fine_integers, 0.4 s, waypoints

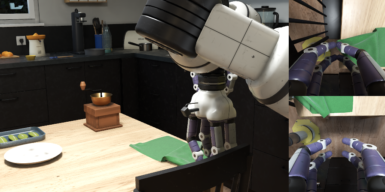R 649 -187 932, 0 0 -100, 90 -44 0, 39, tips 29 -32 234, 29 33 235, -29 33 235, -29 -33 235. L 525 150 780, 1 0 -100, 90 -43 0, 0, tips 29 8 235, 29 -15 235, -29 -8 235, -29 11 235. Camera 131 1174 1232, 51 -83 -21, -85 -52 -2
64850,-18652,93222,-26626,-16651,15,3946,2946,-3245,23439,2948,3261,23469,-2948,3265,23471,-2948,-3260,23469,52549,15048,78035,26568,16734,92,0,2948,773,23549,2948,-1509,23528,-2948,-785,23538,-2948,1074,23541

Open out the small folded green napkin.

64866,-18660,93202,-26631,-16651,28,3977,2946,-3228,23434,2948,3301,23481,-2948,3306,23482,-2948,-3301,23481,52334,15153,77534,26597,16754,-6,0,2948,-1751,22287,2948,2035,21770,-2948,2726,21688,-2948,-2426,21683
